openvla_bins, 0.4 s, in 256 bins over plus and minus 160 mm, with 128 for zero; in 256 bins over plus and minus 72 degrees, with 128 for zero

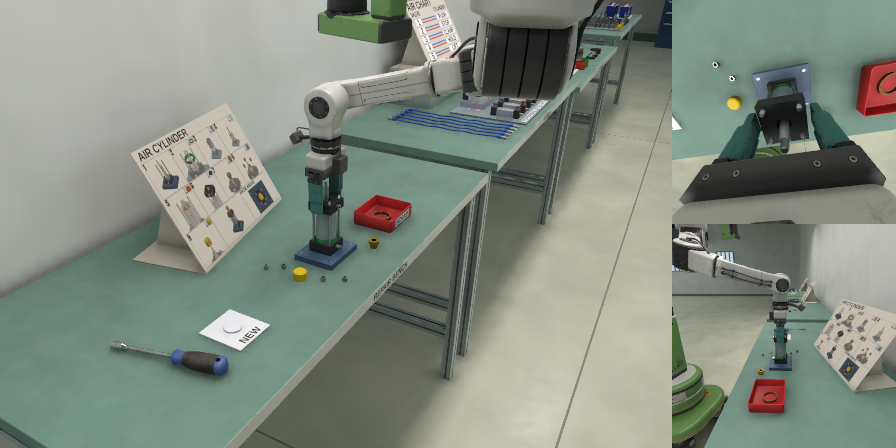R -22 -50 1316, 0 89 45, 51 -39 77, 71. Base. Camera 684, 1 -89 -45

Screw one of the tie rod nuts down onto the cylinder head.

128 125 126 128 128 128 195 128 128 128
